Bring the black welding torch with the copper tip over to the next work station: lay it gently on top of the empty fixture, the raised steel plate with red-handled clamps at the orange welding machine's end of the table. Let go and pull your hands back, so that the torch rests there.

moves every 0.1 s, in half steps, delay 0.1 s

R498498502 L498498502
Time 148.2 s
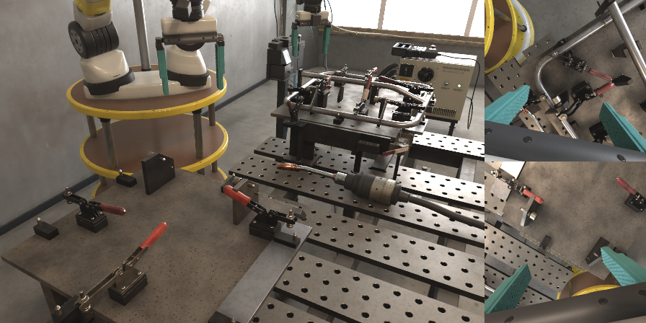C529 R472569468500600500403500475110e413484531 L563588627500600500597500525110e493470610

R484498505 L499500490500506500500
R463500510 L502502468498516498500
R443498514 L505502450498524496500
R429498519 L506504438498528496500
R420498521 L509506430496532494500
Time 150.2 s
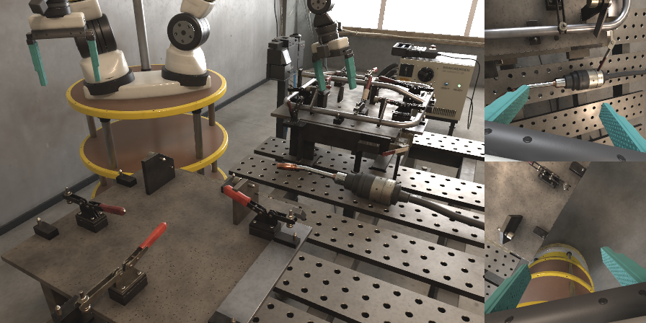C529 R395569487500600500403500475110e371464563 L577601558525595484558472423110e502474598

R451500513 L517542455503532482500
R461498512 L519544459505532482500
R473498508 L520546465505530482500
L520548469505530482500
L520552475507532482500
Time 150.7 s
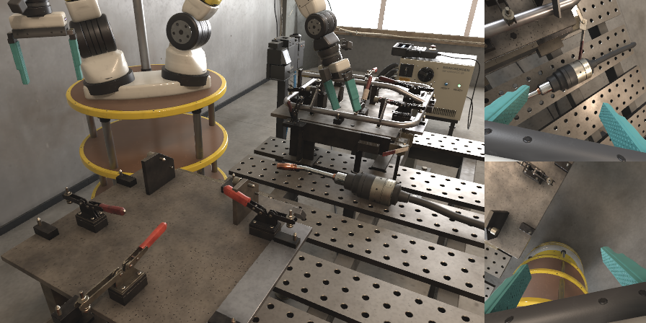C529 R384569489500600500403500475110e367464568 L583614546535591479527469409110e512481590

L519552479509532483500
L519552483509530483500
L519552485509530485500
L519552487509530485500
L521552487509530483500
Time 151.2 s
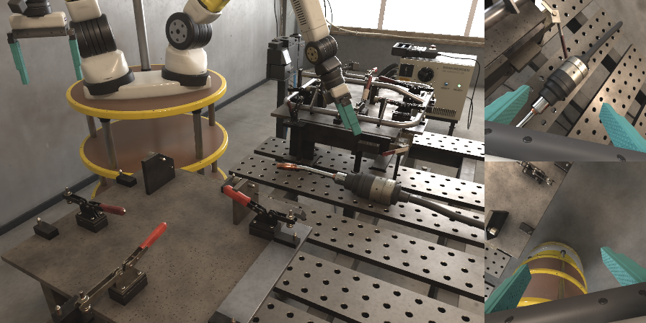C529 R384569489500600500403500475110e367464568 L589629540541588475493476403110e520491576

L519552487511530483500
L517552489511530485500
L517550491511530485500
L515546491511528485500
L513540491509524487500
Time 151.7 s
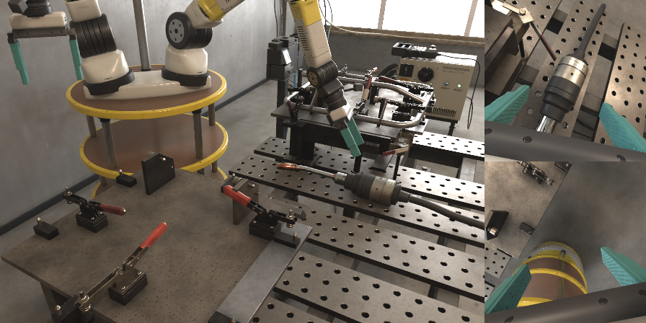C529 R385569489500600500403500475110e367464568 L594644536546584471462489408110e525506560

L510536493509520491500
L508530495507516492500
L508524497505514492500
L504514498504510494500e507520490
hold
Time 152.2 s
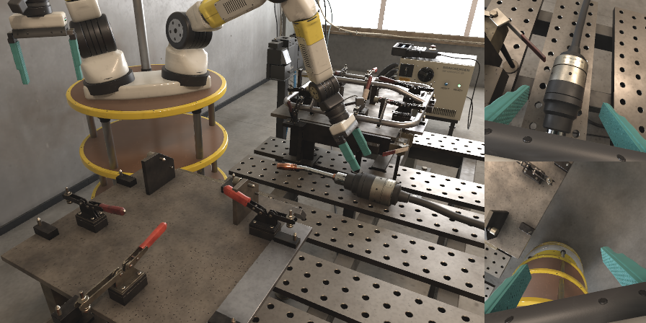C529 R385569489500600500403500475110e367464568 L597653534548582469446499416110e527517552

hold
L498498500
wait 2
R496500502 L498496502
hold
R496498504
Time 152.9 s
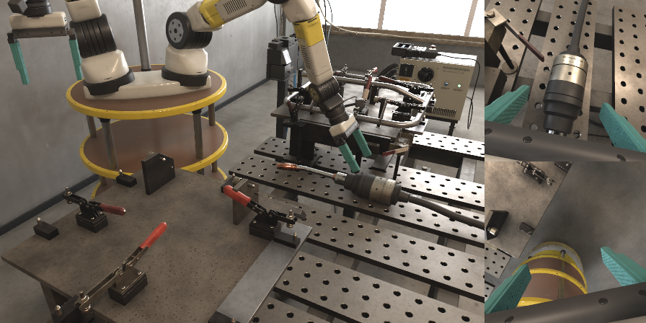C529 R384569489500600500403500475110e367464568 L597654534548582469445500416110e527518552

hold
hold
L508512495
L521528487
L529538480
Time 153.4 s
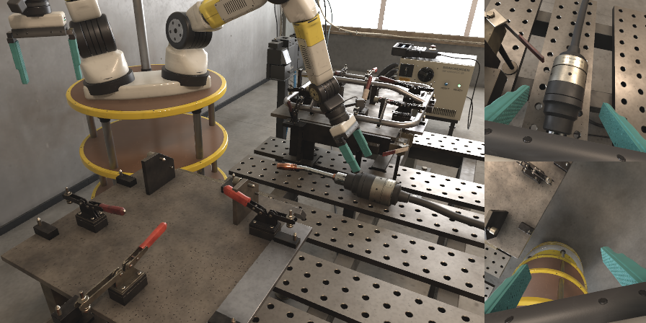C529 R384569490500600500403500475110e367464568 L598655534548582469445500416110e528519551

L533544478
L534550476
L536552476
L533548478498502500500
L529542478
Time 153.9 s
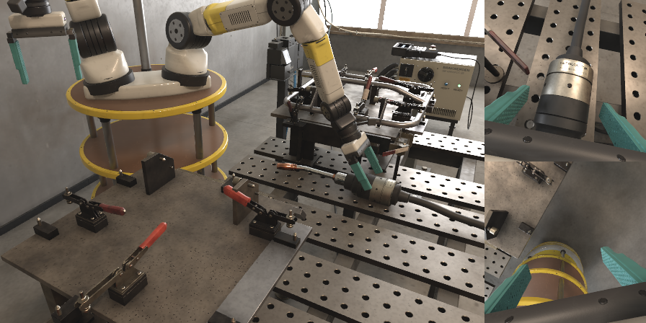C529 R384569490500600500403500475110e367464568 L607668527548582469445500416110e534534550

L527534482
L521528485
L517522489
L513516491
hold
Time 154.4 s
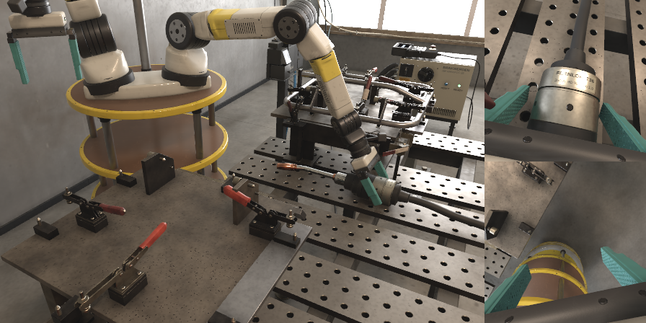C529 R384569490500600500403500475110e367464568 L615678522547582468445499417110e538547553

L500498500
L498498502500500500460
L498498502500500500460
L498498500500500500460
hold
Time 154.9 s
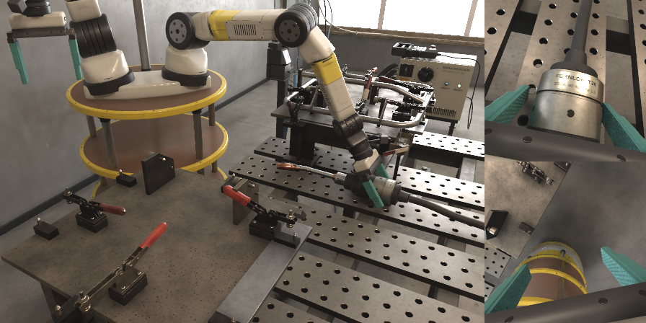C529 R384569490500600500403500475110e367464568 L616680522547582468445499417110e539548553

hold
L498498502500500500460
L498498504500500500490
L498498504500500500490
L498496502500500500490
L490490499
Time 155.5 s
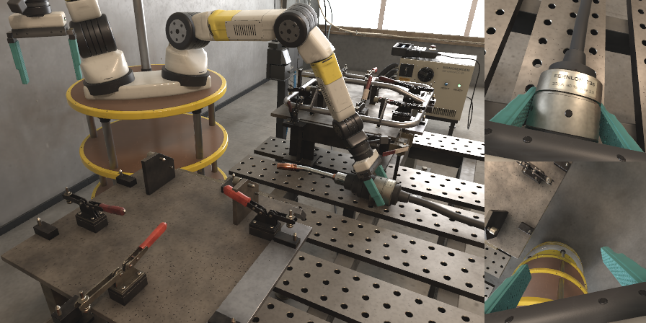C529 R384569490500600500403500475110e367464568 L616680521547582468445500417084e539548553

L480482493
L471468486
R496500502 L467452480
L472438472500500504500
L484424467502500506500
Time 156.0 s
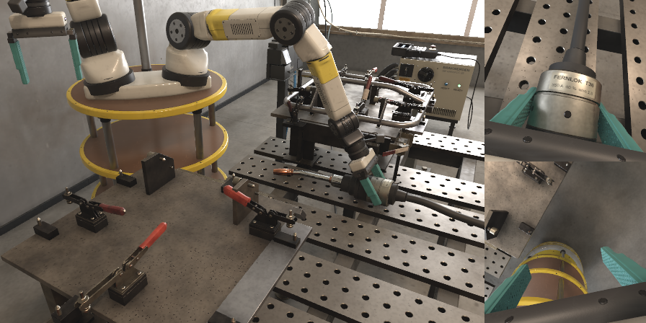C529 R384569490500600500403500475110e367464568 L611676518547582468445500417084e534544547

L497420460501502510500
L505416454499504510500
L513416457500504506500
L515420461500502504500e526474568
L507418460498504506500
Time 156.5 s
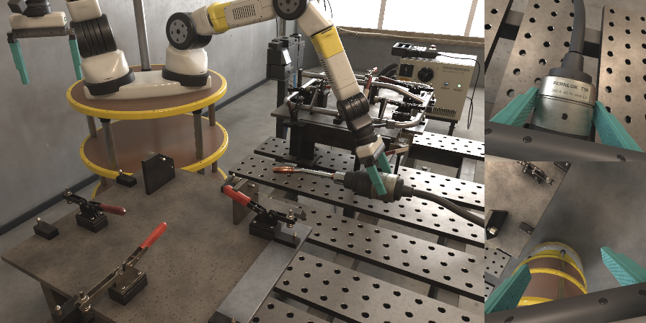C529 R384569490500600500403500475110e367464568 L611660509542586472446499416084e538531559

L510438469498502504500
L507450482496502500500
hold
hold
L498496498498500500460
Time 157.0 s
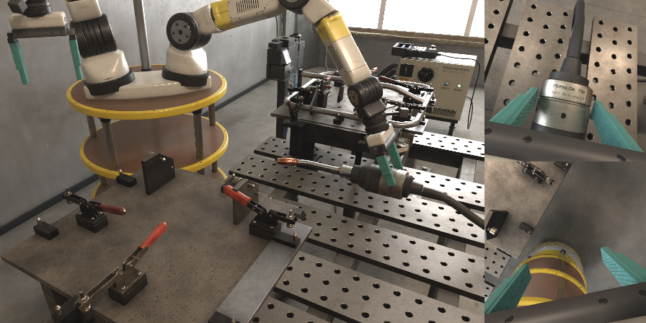C529 R384569490500600500403500475110e367464568 L613649503538588471445497417081e541528568

L498510502500500502460
L498496500500500500460
L498490502500500498460
hold
L498500502500500500460
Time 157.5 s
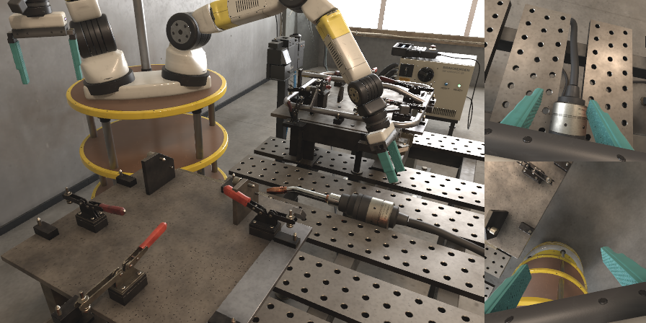C529 R384569490500600500403500475110e367464568 L613648502539587471445497417058e541527568

L498498502500500500464
hold
hold
hold
hold
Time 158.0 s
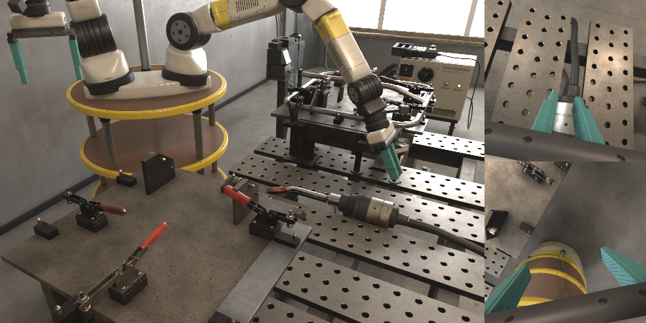C529 R384569490500600500403500475110e367464568 L613648502539587471444497417014e541528568

L498498500500500500540
L498498500500500500540
L498498502500500500540
L498498502500500500540
L498496502500500500540
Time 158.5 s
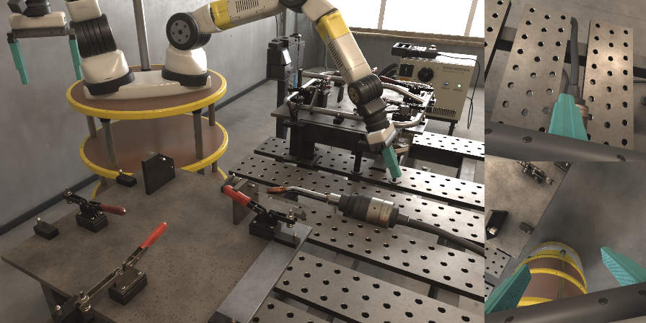C529 R384569490500600500403500475110e367464568 L613648502538588471444497417000e541528568

L498496502500500500540
L498498502500500500540
L498498500500500500540
L498496500500500500530
hold
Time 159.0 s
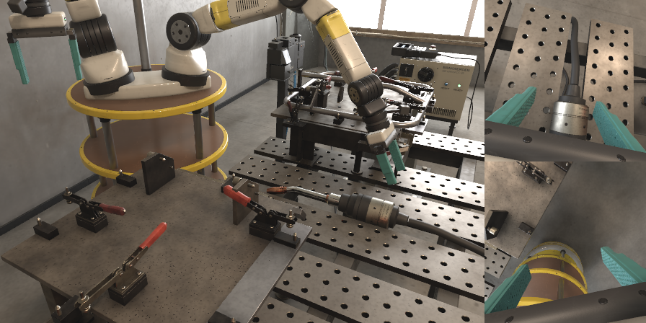C529 R384569490500600500403500475110e367464568 L613648502538588471445497417100e541528568

L498498502498500498500
L494508500498498496500
L488518497497498492500
L482530495495496488500
L478536495495494488500
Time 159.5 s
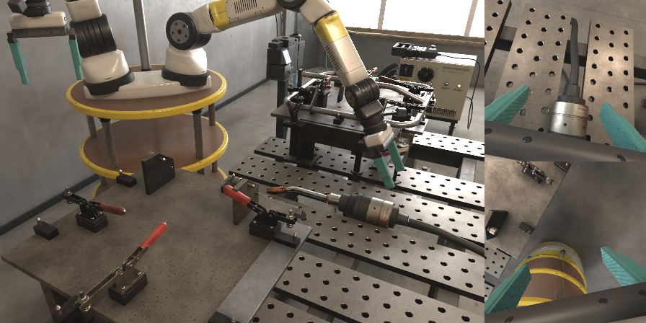C529 R384569490500600500403500475110e367464568 L612650502541586470445497416110e538527563

L481534491495494486500
L484534493493496484500
L487534491493496484500
L490538493495494486500
L492540493497496490500
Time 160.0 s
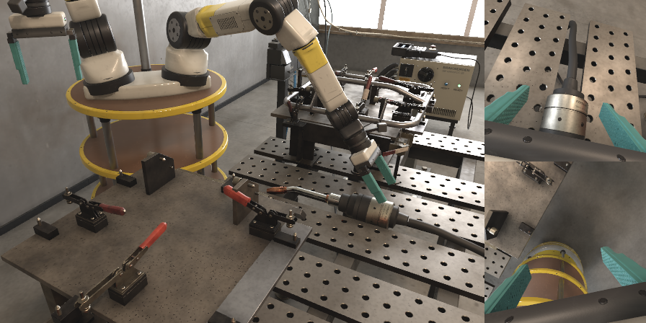C529 R384569490500600500403500475110e367464568 L607661500553578467449498414110e519537532

L496544496498498494500
L502546496
L504546494500500498500
L504542498
L504536498
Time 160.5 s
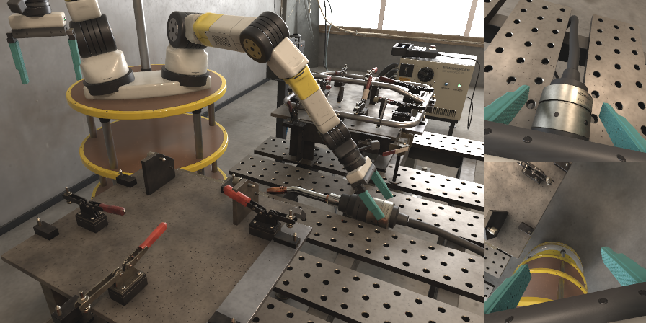C529 R384569490500600500403500475110e367464568 L607674498557575467450500413110e514553525

L504530498
L502522500
L500512502
hold
hold
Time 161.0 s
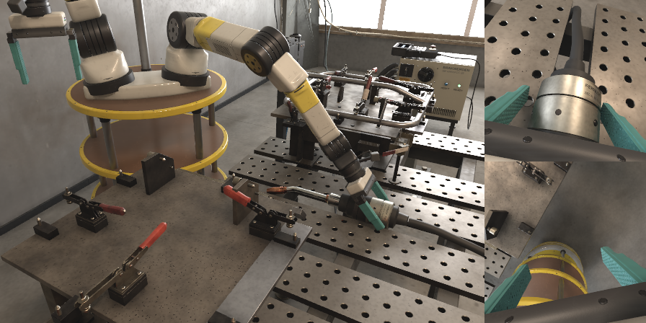C529 R384569490500600500403500475110e367464568 L608681497557575467450500413110e515561525

L500498502500500500460
L500498500500500500460
L498498500500500500460
hold
L500496502500500498460
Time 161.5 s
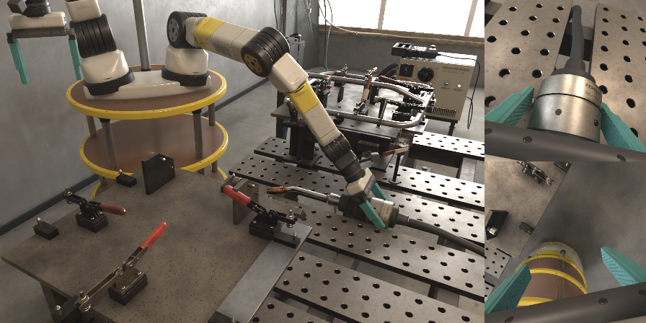C529 R384569490500600500403500475110e367464568 L608682496557575466450499413087e515561525

L501496508500498498490
L501496508500498500490
L504488506500498500490
L506478506
L508464505
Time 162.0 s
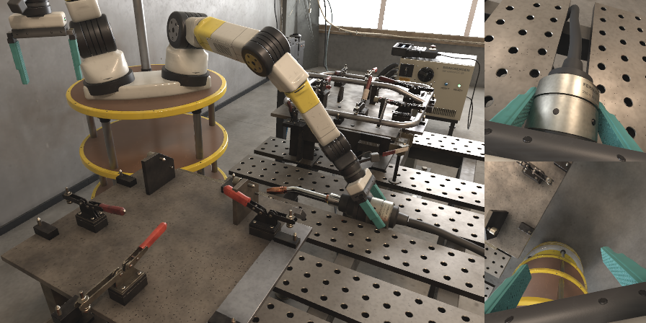C529 R384569490500600500403500475110e367464568 L608682496557575466449499414084e515561525

L508448501e504460504
L507438492
L510432493502500502500
L513428489504500502500
L513432487504500504500
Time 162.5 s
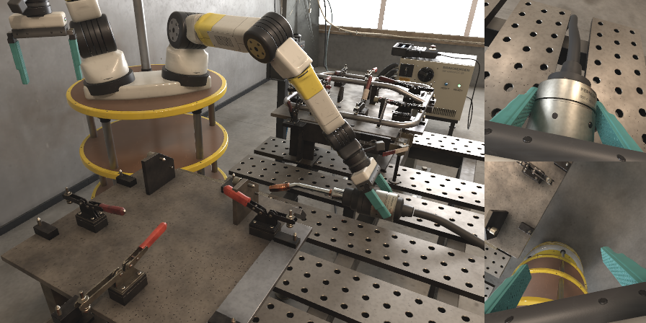C529 R384569490500600500403500475110e367464568 L611671496557575467450499413084e517552527

L513438485
L511442485500502502500
L509446489500500502500
L509452491500500502500
L506466494
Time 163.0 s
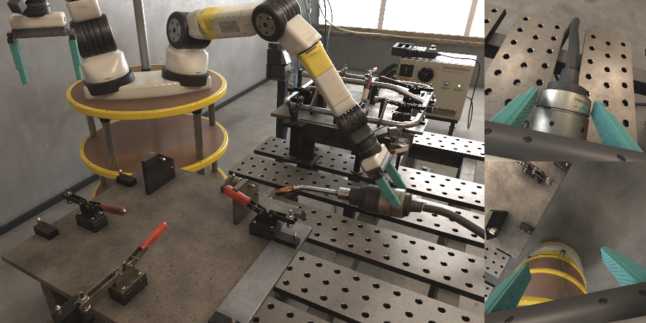C529 R384569490500600500403500475110e367464568 L614659492554578469450500413082e522539535

L494488498500502502460
L496504504502500502460
L498498500500500500460
hold
hold
